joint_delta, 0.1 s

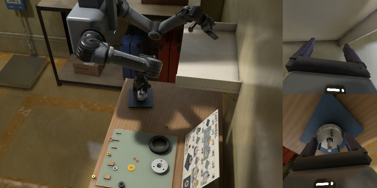R joints 70 -8 -124 95 -60 -23 45, 237 53 46, 0 0 -100, -53 -85 0, 88. L joints 46 12 -18 97 -27 -107 41, 662 243 462, 59 38 -71, -22 92 31, 94. Torso joints 618. Base. Camera 529 -1406 1459, -14 71 -69, 98 18 -2

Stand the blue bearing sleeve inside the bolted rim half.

R505501505508493501507500 B500500500
